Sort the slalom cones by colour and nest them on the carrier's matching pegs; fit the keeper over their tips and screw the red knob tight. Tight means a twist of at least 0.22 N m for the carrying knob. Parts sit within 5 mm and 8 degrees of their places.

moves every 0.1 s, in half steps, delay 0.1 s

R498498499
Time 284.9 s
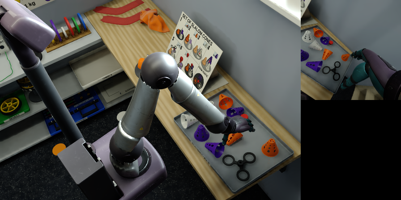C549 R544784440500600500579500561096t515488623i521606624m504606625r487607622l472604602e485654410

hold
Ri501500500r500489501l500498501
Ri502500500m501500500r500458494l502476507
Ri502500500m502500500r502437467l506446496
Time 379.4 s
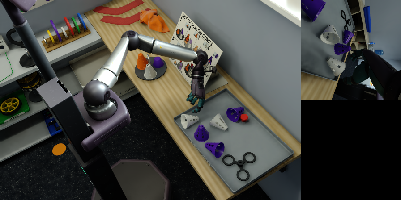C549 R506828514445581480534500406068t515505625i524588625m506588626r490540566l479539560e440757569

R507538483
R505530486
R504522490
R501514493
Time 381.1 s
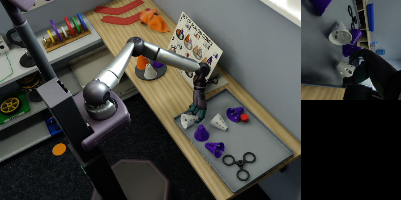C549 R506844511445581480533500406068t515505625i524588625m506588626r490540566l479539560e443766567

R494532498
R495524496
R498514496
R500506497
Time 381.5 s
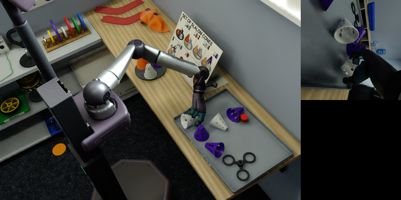C549 R505848511445581480533500406068t515505625i524588625m506588626r490540566l479539560e443769566

R500502497
hold
Rt500502500i500495500m500495500
hold
Rm500495500
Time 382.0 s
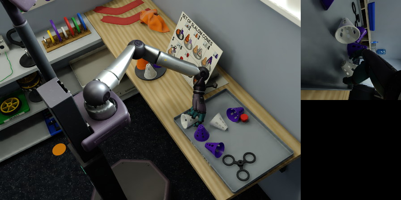C549 R505849511445581480533500406065t515506625i524586626m506586626r490540566l479539560e443769566

Rt500502500i500495500m500495500
Rt500502500i500495500m500495500
Rt500502500i500495500m500494500
Rt500503500i500495500m500494500
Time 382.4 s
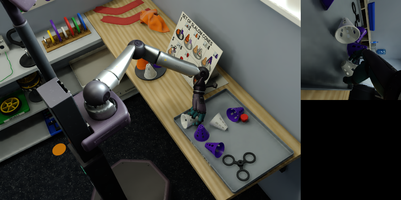C549 R505849511445581480533500406057t515508625i524580626m506580626r490540566l479539560e443769566

Ri500495500m500494500
Rt500503500i500495500m500494500
Rt500503500i500495500m500494500
Rt500504500i500495500m500494500
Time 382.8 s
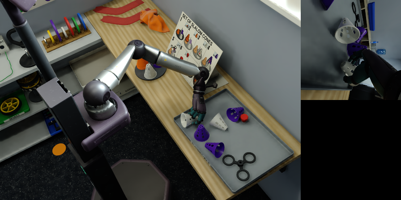C549 R505849511445581480533500406047t515511625i524574626m506573626r490540566l479539560e443769566

Rt500500499i500494500m500499500
Ri500494500m500500499
Ri500494500
Rt500503500i500499500m500498499
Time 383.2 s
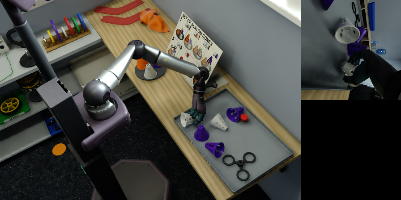C549 R505849511445581480533500406044t515510624i524567626m506571626r490540566l479539560e443769566

Rt501508500i500499499m500496499r500500499l500500499
Rr500500497l500500497
Rt500507500i500498499
Rr500500497l500500497
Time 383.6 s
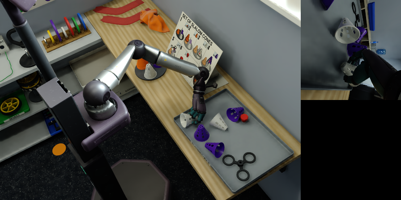C549 R505849511445581480533500406041t515512624i524567625m506570625r490540564l479539558e443769566

Rr500501498l500501498
Rt500505500m500496499
hold
hold
hold
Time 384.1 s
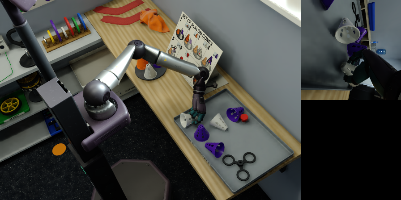C549 R505849511445581480533500406041t515512625i524566625m506570625r490541562l479540555e443769566

Re507482498
Re518466495
R498496499e518458495
R500494500
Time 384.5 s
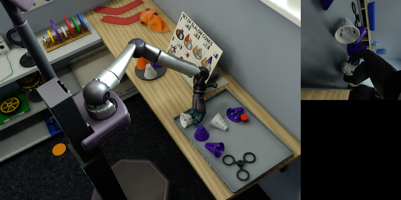C549 R505849511445581481533500406041t515512625i524566625m506570625r490541562l479540555e445765566

R503486500
R503478500501500498500
R503466500
R502456501501498496500
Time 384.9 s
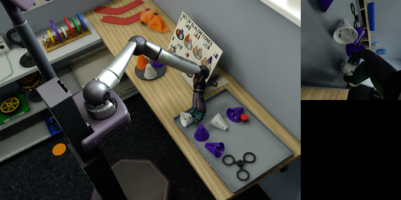C549 R505845512445581481533500406041t515512625i524566625m507570625r490541562l479540555e446761566

R503448503501498496500
R502442507502496494500
R498442514504496490500
R494444522506492487500
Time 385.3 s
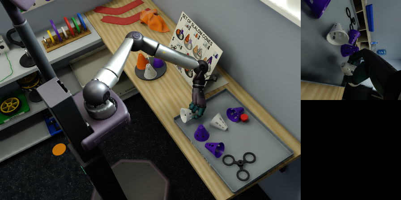C549 R506836513449584481535500406041t515512625i524566625m507570625r490541562l479540555e442754568

R486448528507490483500
R478454534509488478500e422458525
R470462543512484474500e405460526
R465470549514482469500e394464524
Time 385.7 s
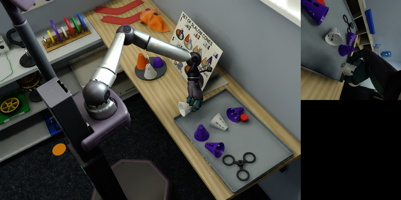C549 R503828519461590482542500409041t515512625i524566625m507570625r490541562l479540555e430747572

R461474554518480468500e388464519
R460478555518480468500e386464512
R458476557521480467500e385460503
R455476557521480467500e384462496
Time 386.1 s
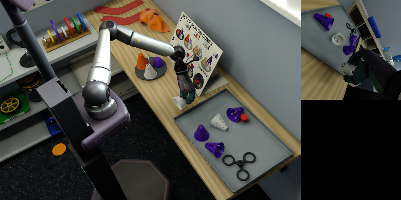C549 R497825529481598489552500415041t515512625i524566625m507570625r490541562l479540555e410740575

R454476555522480469500e385464489
R454478555522480469500
R455478554524480470500
R457478555525480471500
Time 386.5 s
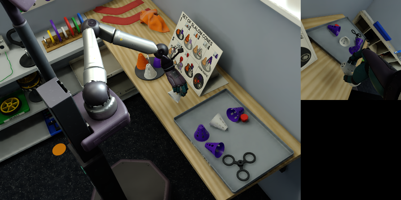C549 R490821540501600501562500422041t515512625i524566625m507570625r490541562l479540555e390734572

R457478552527480473500
R457480552527480473500
R455480554527480473500
R454480555528480474500
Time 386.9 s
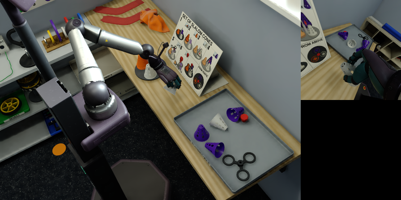C549 R484817551517597517572500430041t515512625i524566625m507570625r490541562l479540555e375727566

R455484557531480474500
R455488557532480475500
R454494555531480477500
R451498556531482477500
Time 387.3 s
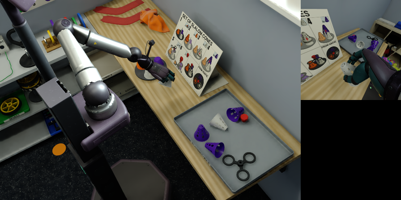C549 R476815562528589537580500439041t515512625i524566625m507570625r490541562l479540555e368718558

R451502556531482477500
R453504560533482478500
R453506563534482479500
R452506564536482481500
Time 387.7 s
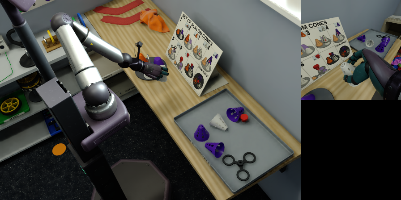C549 R469815573534576555586499448041t515512625i524566625m507570625r490541562l479540555e374708554

R449506564537482482500
R450506563539480483500
R454508561539480483500
R457508558537482485500
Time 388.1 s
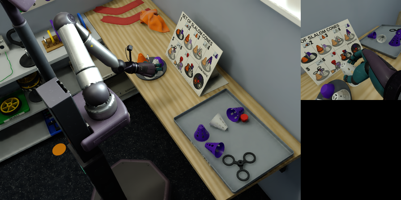C549 R460816586534558574591500458041t515512625i524566625m507570625r490541562l479540555e373712557

R457510558533484487500
R460512555531486490500e467562519
R461514551526488491500
R466514545524492491500
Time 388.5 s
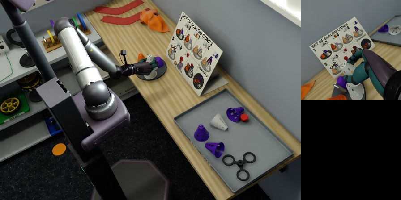C549 R453817596531540586594500466041t515512625i524566625m507570625r490541562l479540555e368723561

R470514537518494495500
R478514528514496496500
R484510521
R489508512
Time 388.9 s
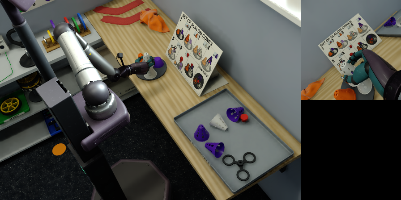C549 R449819603530531590595500469041t515512625i524566625m507570625r490541562l479540555e366729563

R492504506501500498500
R496502502
hold
hold
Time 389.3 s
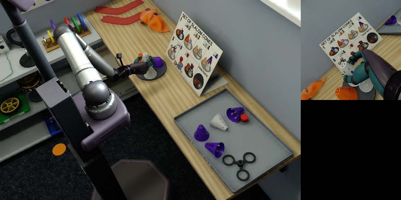C549 R448820604530530590595500469041t515512625i524566625m507570625r490541562l479540555e365730563

hold
R500500497
R501504496
R503510497
R503516497
R503524497
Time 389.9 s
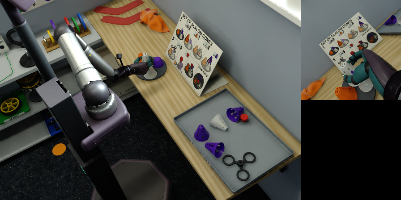C549 R448821604530530590595500469041t515512625i524566625m507570625r490541562l479540555e365731563

R502532494e496536510
R502536494e496540510
R501538496e495542509
R501540496
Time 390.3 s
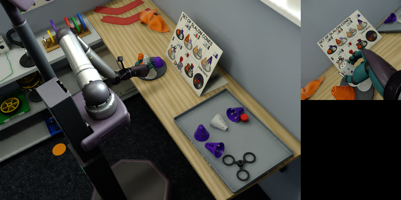C549 R448827604530530591595500469041t515512625i524566625m507570625r490541562l479540555e365738565

R502540494
R502538494
R504536495
R503532497
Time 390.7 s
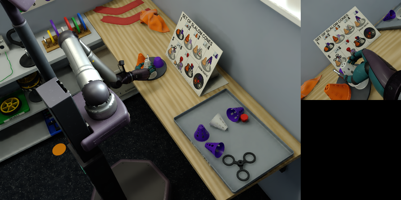C549 R448834603530530590595500469041t515512625i524566625m507570625r490541562l479540555e366745567

R503526497
R500518497
R500510497
hold
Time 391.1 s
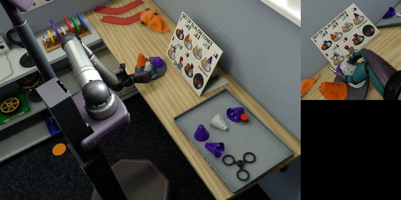C549 R449838603530530590595500469041t515512625i524566625m507570625r490541562l479540555e366748568

hold
hold
Rt500504499m500497499r500500499
Rt500501500i500499500m500499500
Rt500499500i500501500m500501500r500500501
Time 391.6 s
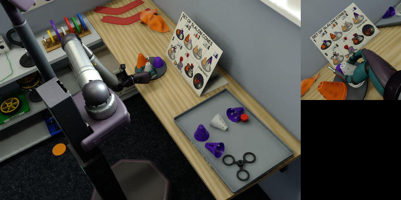C549 R449839603530530590595500469041t515512624i524566625m507570625r490541561l479540555e366748568

Rt500497500i500504500m500503500r500500501
Rt500495500i500506500m500506500
Rt500493500i500516500m500513500r500500502l500500502
Rt500499500i500514500
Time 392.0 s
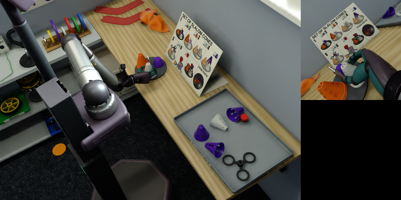C549 R449839603530530590595500469050t515508624i524571625m507575625r491541562l479540555e366748568

Rt500502500
Ri500504500r499500502l500500502
Rt500502500
Rr500500502
Rl500499501
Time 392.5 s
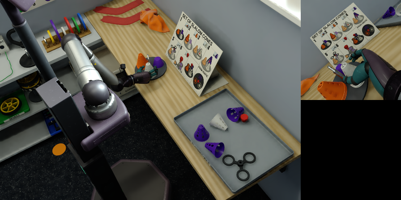C549 R449839603530530590595500469060t515509624i524584625m507584625r490541566l478540559e366748568

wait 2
R500496494t500494500i500506500m500506500l501500500
R499490492
R499482489499498502500
R499472483
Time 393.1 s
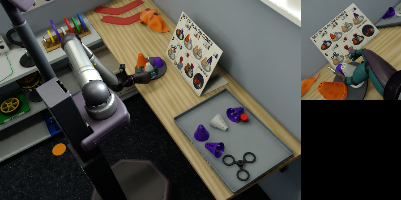C549 R448837602530531590595500469071t515504624i524590625m507590625r490541566l479539559e366747568

R499462480497496500500
R498454475496496502500e486456485
R501450469496494502500
R507446461496492502500
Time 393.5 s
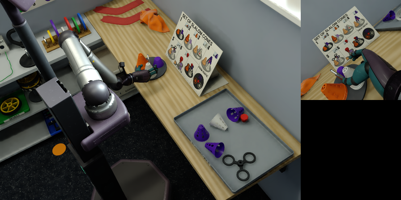C549 R448831598527533590596500471072t515503624i524590625m507590625r490541566l479539559e365740566

R520448453494488500500
R532454445493486502500
R547462437490482502500
R561470431490478502500e557514529
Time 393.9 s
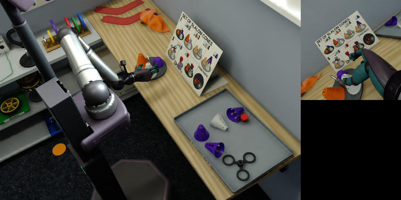C549 R452823590519537591598500479072t515503624i524590625m507590625r490541566l479539559e368735566

R574476424489474501500e578538542
R581482420489472501500e597562548
R584482419489472501500e612574545
R585482418489472501500e623586539
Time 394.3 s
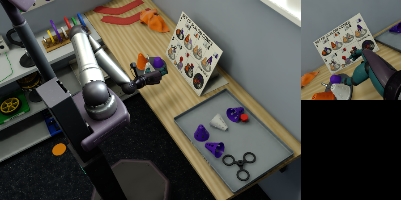C549 R465819577505544590600499495072t515503624i524590625m507590625r490541566l479539559e384743573

R587482416489472501500e638592528
R587484416489472501500e644600515
R585486418489472501500e650598499
R583486418490472499500e649592485
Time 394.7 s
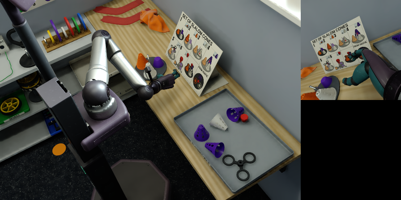C549 R480816563490550586599500512072t515503624i524590625m507590625r490541566l479539559e408760577

R581488420489472498500e650580469
R583490421490472496500e645574457
R583494421491474498500e647540448
R583498421493476499500e663470436
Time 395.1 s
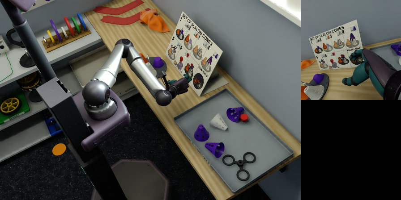C549 R493815549476556580596500528072t515503624i524590625m507590625r490541566l479539559e434772570

R583500418494476498500e667422425
R582500415495476496500e657412412
R581502414494476495500e634438405
R579502413494478495500e611462404
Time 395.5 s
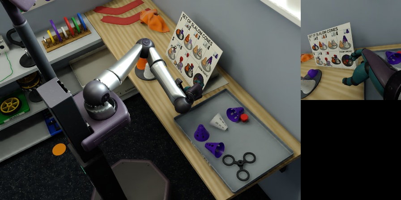C549 R507816534466558574591500542072t515503624i524590625m507590625r490541566l479539559e461760555

R580506415493478496500
R580506415493478496500
R580508418494478498500
R578506420495480496500
